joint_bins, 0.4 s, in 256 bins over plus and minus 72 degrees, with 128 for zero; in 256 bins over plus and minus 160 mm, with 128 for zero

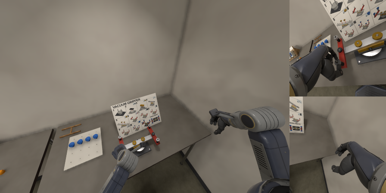R joints 82 51 -54 123 42 -105 27, 393 -391 366, 0 0 -100, 92 -39 0, 44, tips 15 18 124, 24 76 125, 6 76 125, -10 40 66, -22 39 59. L joints 6 -4 -43 107 -37 -90 66, 379 106 135, 0 1 -100, -82 -57 0, 9, tips 18 -30 107, 18 -63 108, 7 -45 63, -10 -43 56, -22 -41 51. Torso joints 777. Base. Camera 118 -7 802, 79 -5 -61, -7 -100 0

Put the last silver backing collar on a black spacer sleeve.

128 128 128 128 128 128 128 117 128 128 128 128 128 128 128 128 128 128 128 128 128 128 128 128 127 128 128 128 129 128 0 128 128 128 128 128 128 128 128 128 128 128 128 128 128 128 128 128 128 128
